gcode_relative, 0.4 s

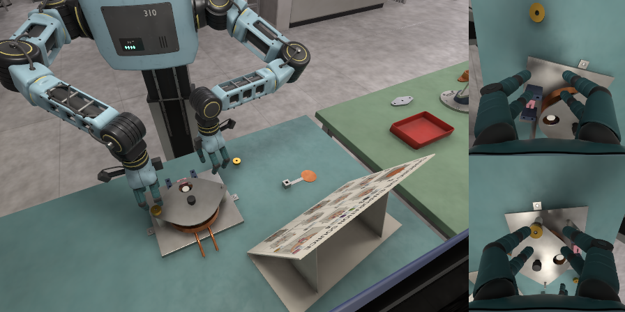R 522 0 985, -1 -1 -100, -97 -25 1, 46, tips 18 -31 131, 19 31 131, -19 31 131, -19 -31 131. L 393 170 948, 1 0 -100, 84 54 1, 46, tips 18 31 131, 19 -31 131, -19 -31 131, -19 31 131. Base. Camera 955 197 1555, -69 5 -72, 11 99 -3

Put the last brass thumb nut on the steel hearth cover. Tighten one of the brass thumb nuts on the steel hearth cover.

T1 G91 G1 X5.4 Y11.9 Z-13.3 A0.2 B-0.1 C10.6 S45.9
T2 G91 G1 X-39.2 Y47.5 Z-45.2 A-0.1 B0.0 C11.7 S46.1
